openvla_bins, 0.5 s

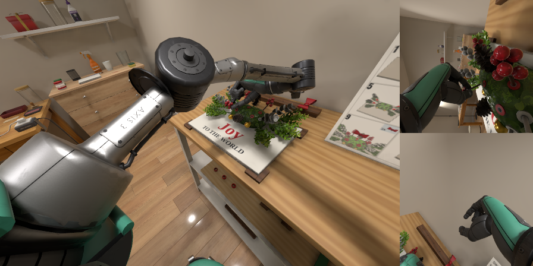R 173 -344 303, 34 30 89, 26 -94 22, 11, tips 15 29 124, 15 65 125, 6 44 74, -10 40 66, -21 39 59. L 126 -109 514, -63 61 49, 34 77 -54, 0, tips 16 -38 124, 17 -53 126, 7 -44 68, -10 -41 61, -22 -40 55. Base. Head 34 28. Camera 1170, -16 -74 -66

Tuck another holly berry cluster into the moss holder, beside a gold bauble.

128 128 128 128 128 128 28 128 128 128 128 128 128 128 128 128 128 128 128 128 128 128 130 128 130 128 128 128 0 128 128 128 128 128 128 128 128 128 128 128 128 128 128 128 128 128 128 128 128
